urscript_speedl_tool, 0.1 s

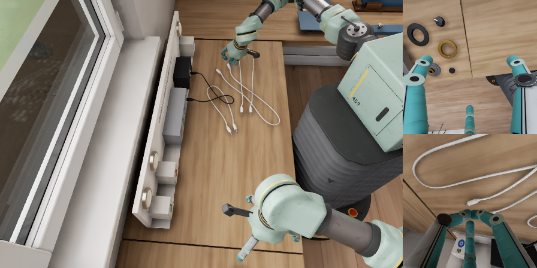R 102 922 956, -19 92 34, -75 9 -65, 7, tips 0 -4 146, 4 6 145, -20 12 147. L 120 699 136, 0 100 0, -29 0 96, 142, tips 0 82 147, 71 -41 147, -71 -41 147. Base. Camera 1690, -4 86 51, 100 4 0

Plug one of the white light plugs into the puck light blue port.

speedl(in_tool([0.002, 0.004, 0.007, 0.07, 0.02, 0.16]), a=5) # right
rq_move(250) # right
set_thumb([0.000, -0.071, 0.022]) # right
set_index([0.099, 0.060, 0.054]) # right
set_middle([0.056, -0.030, 0.000]) # right
speedl(in_tool([0.000, 0.000, 0.000, 0.00, 0.00, 0.00]), a=5) # left
rq_move(0) # left
set_thumb([0.000, 0.000, 0.000]) # left
set_index([0.000, 0.000, 0.000]) # left
set_middle([0.000, 0.000, 0.000]) # left
set_base([0.000, 0.000, 0.00])
